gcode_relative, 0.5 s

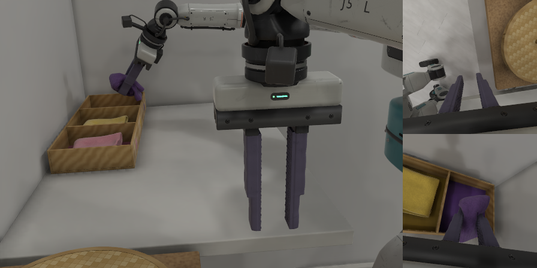R 686 -578 97, 54 -29 -79, -3 -95 32, 28. L 429 221 112, 0 0 -100, 100 -4 0, 32. Base. Camera 532 649 373, -5 -94 -34, -100 7 -5

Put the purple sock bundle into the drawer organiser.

T1 G91 G1 X27.5 Y-21.2 Z-57.9 A0.9 B-1.5 C-1.9 S67.5
